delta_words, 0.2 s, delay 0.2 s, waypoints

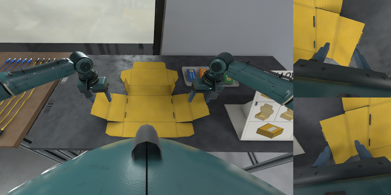R 245 488 374, -6 100 0, -100 -6 0, 70. L -215 489 378, 6 100 0, -100 6 0, 70. Base. Head 0 52. Camera 563, 0 78 62, 100 0 0

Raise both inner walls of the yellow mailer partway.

R left 85 up 70 away 1 tipaway 0 close 1 L right 85 up 71 near 1 tipright 1 close 1 B499500500 E501500
